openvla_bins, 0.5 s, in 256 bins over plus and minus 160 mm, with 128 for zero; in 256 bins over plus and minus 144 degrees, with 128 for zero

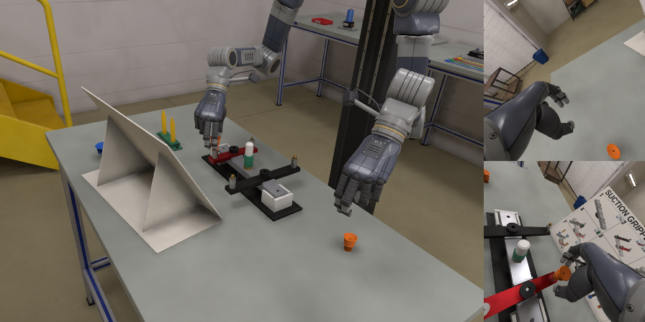R -76 -59 1132, -4 87 48, -24 46 -85, 47, tips 15 16 124, 24 78 125, 6 77 125, -10 40 64, -22 39 58. L 215 81 767, -5 87 49, 67 -34 66, 37, tips 15 -21 124, 24 -73 125, 6 -73 125, -10 -40 66, -21 -39 60. Base. Camera 635, 5 -87 -50

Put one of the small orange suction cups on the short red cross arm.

129 127 127 129 128 129 124 128 128 128 128 128 128 128 128 128 128 128 129 128 128 129 128 128 128 128 128 128 98 128 128 128 128 128 128 128 128 128 128 128 128 128 128 128 128 128 128
